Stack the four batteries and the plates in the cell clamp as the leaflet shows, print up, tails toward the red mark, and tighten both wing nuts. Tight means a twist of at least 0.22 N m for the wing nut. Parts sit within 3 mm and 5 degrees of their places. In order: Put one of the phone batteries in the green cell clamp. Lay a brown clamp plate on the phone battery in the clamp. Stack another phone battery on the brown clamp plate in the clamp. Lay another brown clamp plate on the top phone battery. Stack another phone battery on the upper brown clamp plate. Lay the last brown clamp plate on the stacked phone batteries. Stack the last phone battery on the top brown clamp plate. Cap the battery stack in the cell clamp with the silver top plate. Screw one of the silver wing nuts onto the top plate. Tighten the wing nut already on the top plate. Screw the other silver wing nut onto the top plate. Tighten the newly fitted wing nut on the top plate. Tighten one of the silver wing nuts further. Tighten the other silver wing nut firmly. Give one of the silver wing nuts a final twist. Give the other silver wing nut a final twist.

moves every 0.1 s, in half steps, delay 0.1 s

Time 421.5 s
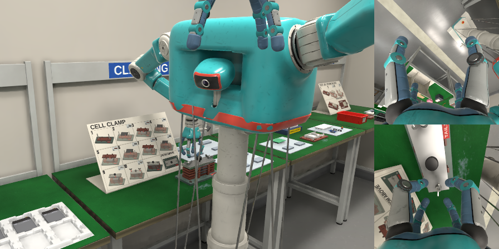C514 R504621587500600500471500404047t500470623i531500623m500530623r469500623e449528611 L512498364500600500434500575126t500573623i573500623m500427623r427500623e577477364

R493528495500506500500
R496522498500504500500
R500512500
hold
hold
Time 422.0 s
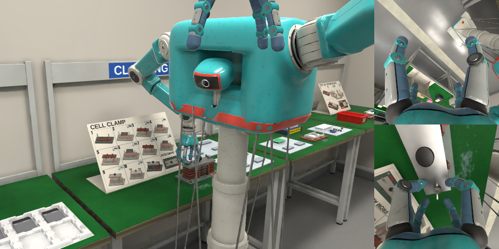C514 R502628586500600500467500406047t500470623i531500623m500530623r469500623e449532609 L512498364500600500434500575126t500573623i573500623m500427623r427500623e577477364

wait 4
R502498500
R502500502
hold
R500498500
hold
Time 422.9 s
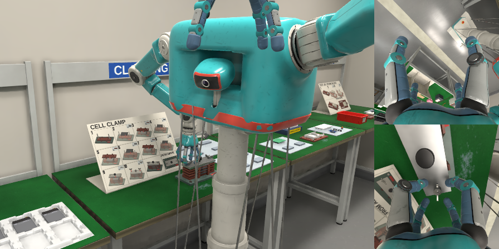C514 R503628586500600500467500406047t500470623i531500623m500530623r469500623e449533609 L512498364500600500434500575126t500573623i573500623m500427623r427500623e577477364

hold
R500498500
R500502500
R500504500
R500502500
R500500500
hold
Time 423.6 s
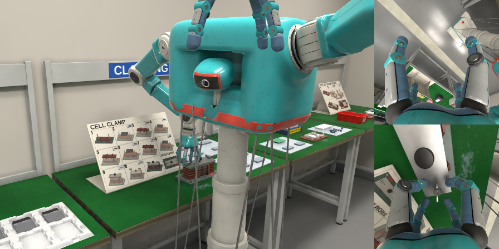C514 R502629586500600500467500406047t500470623i531500623m500530623r469500623e449533609 L512498364500600500434500575126t500573623i573500623m500427623r427500623e577477364

R500498500
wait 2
Rt500504500i496500500m500496500r505500500
hold
Rt500504500i496500500m500496500r505500500
Rt500504500i496500500m500496500r505500500
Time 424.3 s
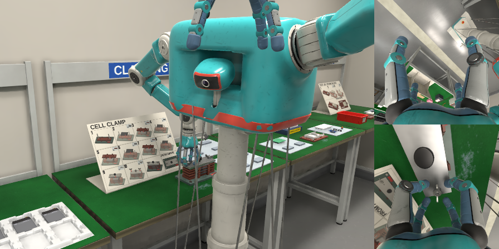C514 R502630586500600500467500406041t500473623i528500623m500527623r473500623e449533609 L512498364500600500434500575126t500573623i573500623m500427623r427500623e577477364

Rt500504500i496500500m500496500r505500500
Rt500504500i496500500m500496500r505500500
Rt500504500i496500500m500496500r505500500
Rt500504500i496500500m500496500r505500500
Rt500504500i496500500m500496500r505500500
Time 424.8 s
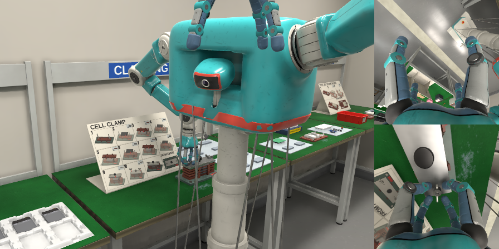C514 R502630586500600500467500406029t500479623i522500623m500522623r480500623e449533609 L512498364500600500434500575126t500573623i573500623m500427623r427500623e577477364

Rt500504500i496500500m500496500r505500500
Rt500504500i496500500m500496500r505500500
Rt500504500i496500500m500496500r505500500
Rt500504500i495500500m500495500r506500500
Rt500504500i495500500m500495500r506500499
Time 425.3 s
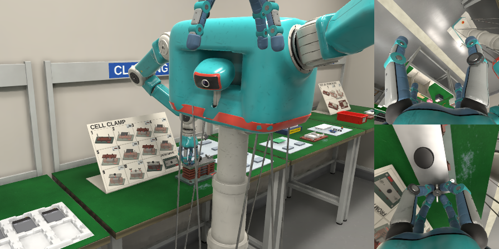C514 R502630586500600500467500406018t500485623i517500623m500516623r486500624e449533609 L512498364500600500434500575126t500573623i573500623m500427623r427500623e577477364

Rt500504500i495500500m500495500r501500499
Rt500504498i493500497m500493497r509500496
Rt500514492i479500487m500479487r523500486
Rt500518488i474500481m500474481r529500480
Rm500475482r527500481
Ri473500480m500474481r527500480
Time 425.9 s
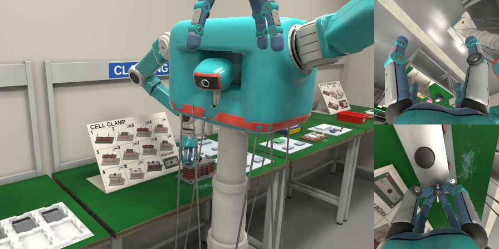C514 R502630586500600500467500406010t500490622i514500623m500513623r490500623e449533609 L512498365500600500434500575126t500573623i573500623m500427623r427500623e577477364

Rt500518488i470500478m500470478r529500478
Rt500520486i467500474m500468474r531500474
Rt500520485i466500472m500467472r532500472
hold
Rr532500473
R502494498500506500500
R502494498500512500500
R502494498498518500500i467501473m501467473
R502494498498526500500
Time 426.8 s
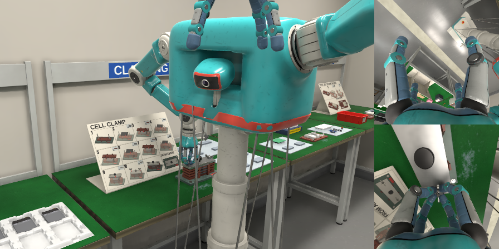C514 R502630586499600500463500407009t500491621i514500622m500513622r491500622e449533609 L512498365500600500434500575126t500573623i573500623m500427623r427500623e577477364

R502494498500528500500
R502494498500526500500i466501473m501467473r531501474
R500494498500520500500
R500494500500512500500i467501473m501467473r533501472
R500494500500508500500
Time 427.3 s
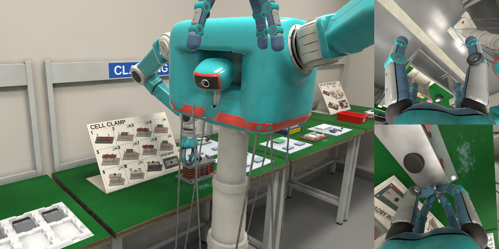C514 R502630586499600500444500417009t500490621i513500622m500512622r490500623e451532611 L512498365500600500434500575126t500573623i573500623m500427623r427500623e577477364

R500494500500506500500i468501474m501468473r533501472
R500494500500506500500
hold
R498494500500506500500
R498494500500510500500
